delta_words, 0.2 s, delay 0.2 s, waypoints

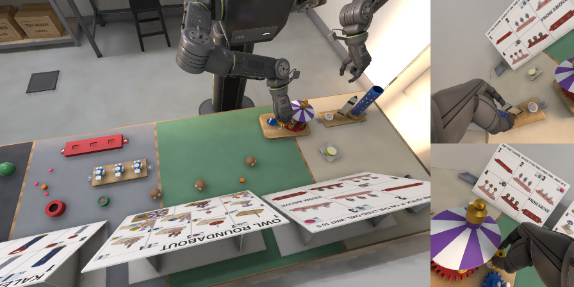R 287 651 484, 19 98 4, 22 -1 -98, 5, tips 13 27 105, 13 51 106, 6 38 55, -8 35 48, -18 35 44. L 497 526 590, 6 100 3, -49 0 87, 16, tips 13 -19 104, 12 -59 105, 6 -37 62, -9 -34 55, -18 -33 50. Base. Camera 726, 2 87 50, 100 -3 0

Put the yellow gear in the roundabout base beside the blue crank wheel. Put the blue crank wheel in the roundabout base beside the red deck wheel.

R right 1 down 2 away 1 ccw 2 tipleft 1 close 5t500508498i501492498m500500500r500499501l501499500 L near 1 cw 1 open 1t500501500i500500500m500500500l500500500 B500500500
